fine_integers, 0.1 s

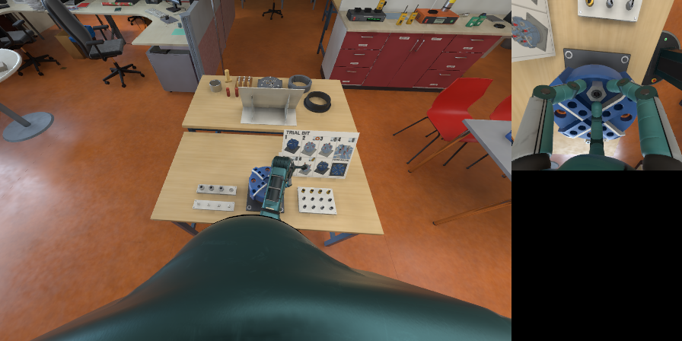R 502 -176 195, 0 0 -100, -83 56 0, 38, tips 0 -27 152, 23 13 152, -24 14 153. Camera 99 -6 962, 52 -5 -85, -9 -100 0
50219,-17605,19543,14686,-27766,22,3774,0,-2742,15215,2292,1323,15199,-2393,1382,15263

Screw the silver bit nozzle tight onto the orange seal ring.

50198,-17654,19552,14740,-27721,25,3793,0,-2696,15209,2232,1265,15172,-2332,1360,15244
